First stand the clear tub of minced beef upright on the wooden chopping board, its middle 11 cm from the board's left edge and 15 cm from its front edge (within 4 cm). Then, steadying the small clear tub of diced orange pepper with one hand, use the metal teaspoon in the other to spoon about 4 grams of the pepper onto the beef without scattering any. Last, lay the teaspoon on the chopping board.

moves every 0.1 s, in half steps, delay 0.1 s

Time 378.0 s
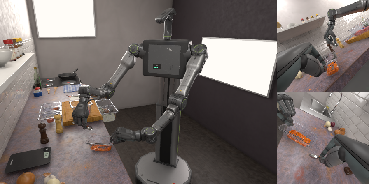C518 R409653531500600500485500401000t518548648i520562650m508552582r488549573l474547566e435622635 L461660501430571512571571496000t518455647i519435649m507447574r488449567l474450560e568614549

R492560513500500502500
R496552510
R499540506
R501532504
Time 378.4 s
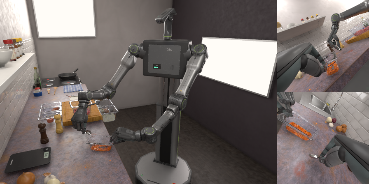C518 R407663533500600501485501401000t518548648i520562650m508552582r488549573l474547566e437624637 L461660501430571512571571496000t518455647i519435649m507447574r488449567l474450560e568614549

R502528502
R502526502
R502524502
R502522502
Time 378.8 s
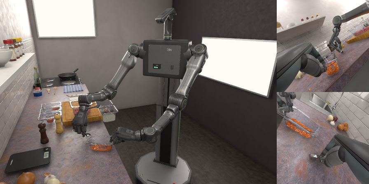C518 R406668533500600500485500401000t518548648i520562650m508552582r488549573l474547566e439626637 L461660501430571512571571496000t518455647i519435649m507447574r488449567l474450560e568614549

R502516502
Rt500503499i500498499m500500501r500500501l501500501
Rt500501500i500500499m500500504r500500502l500500502
R504498501t500498500i500503500m500500505r500500502l501499503
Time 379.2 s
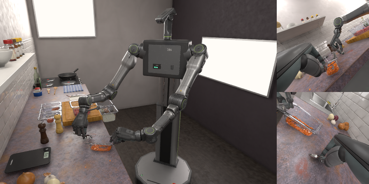C518 R406671534500600500485500401000t518548648i520562650m508552583r488549573l475547566e439626638 L461660501430571512571571496000t518455647i519435649m507447574r488449567l474450560e568614549

Rt500494500i499505500m500500504r500500502l500499503
Rt500495500i499505500r500500502l500500502
Rt500497500m500500501r500500502l500500502
Rr500500502
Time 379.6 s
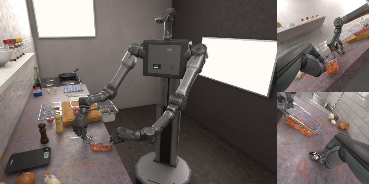C518 R406671533500600500485500401000t517543648i519568649m508552587r488548576l474547569e439626637 L461660501430571512571571496000t518455647i519435649m507447574r488449567l474450560e568614549

Rt500497500i499504500r500500502
Rr500499502
Ri500503500
hold
